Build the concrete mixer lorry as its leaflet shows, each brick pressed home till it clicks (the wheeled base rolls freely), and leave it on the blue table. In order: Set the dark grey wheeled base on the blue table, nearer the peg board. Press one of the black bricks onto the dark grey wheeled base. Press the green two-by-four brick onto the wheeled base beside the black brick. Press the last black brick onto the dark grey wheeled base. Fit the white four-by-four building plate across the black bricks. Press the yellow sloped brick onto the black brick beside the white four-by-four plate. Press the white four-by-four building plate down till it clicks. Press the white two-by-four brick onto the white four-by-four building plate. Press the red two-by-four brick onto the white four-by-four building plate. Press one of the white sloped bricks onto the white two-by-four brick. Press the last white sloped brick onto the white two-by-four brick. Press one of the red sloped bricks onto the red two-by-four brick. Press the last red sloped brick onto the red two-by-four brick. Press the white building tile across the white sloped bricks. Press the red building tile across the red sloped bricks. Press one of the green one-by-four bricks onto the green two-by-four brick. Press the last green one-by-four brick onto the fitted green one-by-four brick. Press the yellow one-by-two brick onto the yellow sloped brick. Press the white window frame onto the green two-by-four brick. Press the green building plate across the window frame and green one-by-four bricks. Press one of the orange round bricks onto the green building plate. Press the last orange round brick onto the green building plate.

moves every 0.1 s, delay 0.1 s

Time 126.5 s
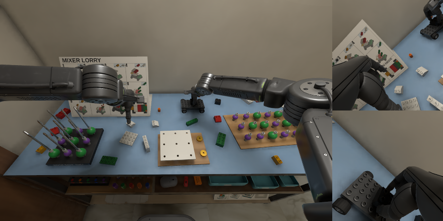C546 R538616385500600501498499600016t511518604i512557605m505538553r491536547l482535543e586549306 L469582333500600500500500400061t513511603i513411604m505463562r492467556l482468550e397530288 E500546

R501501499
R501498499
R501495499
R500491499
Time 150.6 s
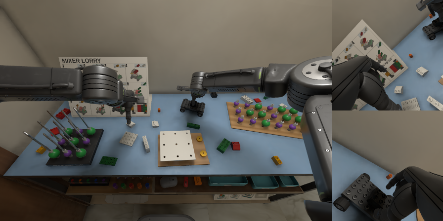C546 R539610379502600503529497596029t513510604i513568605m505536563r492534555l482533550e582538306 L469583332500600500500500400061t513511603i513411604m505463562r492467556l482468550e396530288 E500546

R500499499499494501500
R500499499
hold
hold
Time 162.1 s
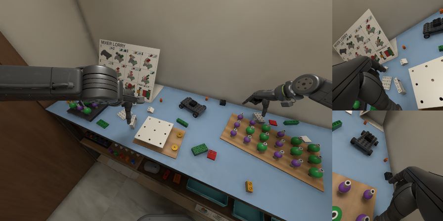C546 R602603357500600500445499583059t513489603i513586605m505536563r492534556l482533550e624548266 L469582333500600500500500400061t513511603i513411604m505463562r492467556l482468550e396530288 E500546

B489473526
B495488512
hold
hold
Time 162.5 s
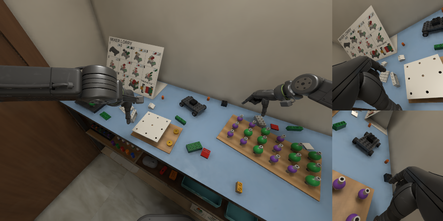C546 R601603357500600500445499583059t513489603i513586605m505536563r492534556l482533550e623548266 L468582333500600500500500400061t513511603i513411604m505463562r492467556l482468550e394530288 E500546

hold
hold
hold
hold
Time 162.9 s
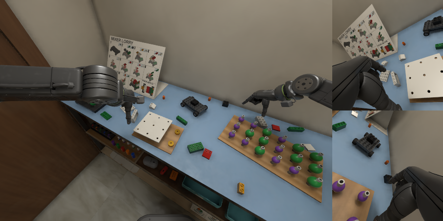C546 R602603356500600500445500583059t513489603i513586605m505536563r492534556l482533550e625548265 L469583332500600500500500400061t513511603i513411604m505463562r492467556l482468550e396530288 E500546

hold
hold
hold
hold
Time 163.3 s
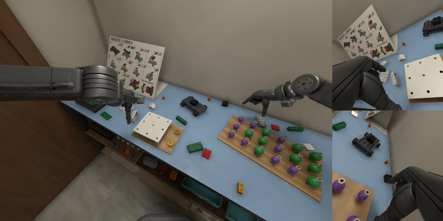C546 R602603356500600500445500583059t513489603i513586605m505536563r492534556l482533550e625548265 L469583333500600500500500400061t513511603i513411604m505463562r492467556l482468550e396530288 E500546

hold
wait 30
R521499490500494500500
R542500481500488500500
R558505474500484500500
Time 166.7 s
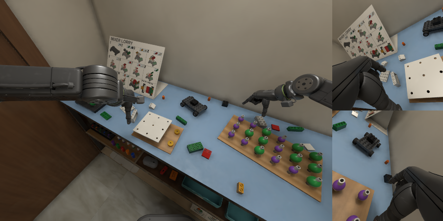C546 R603603356500600500444500583059t513489603i513586605m505536563r492534556l482533550e625548265 L469583332500600500500500400061t513511603i513411604m505463562r492467556l482468550e396530288 E500546

R559511474500483500500
R545521480500485500500
R528526487500487500500
R513522493
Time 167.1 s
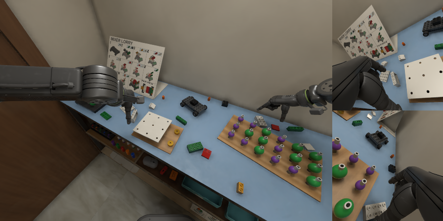C546 R618605350500600500432500574059t513489603i513586605m505536563r492534556l482533550e626551262 L469583333500600500500500400061t513511603i513411604m505463562r492467556l482468550e396530288 E500546

R505513497
hold
hold
hold
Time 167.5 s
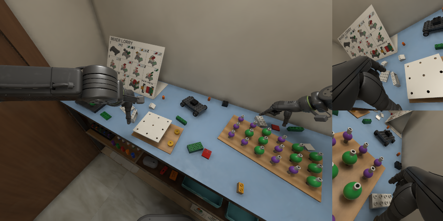C546 R624612347499600500426499567059t513489603i513586605m505536563r492534556l482533550e625553263 L469583332500600500500500400061t513511603i513411604m505463562r492467556l482468550e396530288 E500546

hold
hold
hold
R498498499
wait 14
R497506500500499500500
R496513501
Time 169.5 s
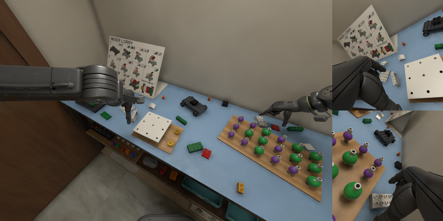C546 R623612347500600500426500567059t513489603i513586605m505536563r492534556l482533550e625553263 L469583333500600500500500400061t513511603i513411604m505463562r492467556l482468550e396530288 E500546

R494520502
R494523502500499499500
R495526501e496506511
R497528500e495506510
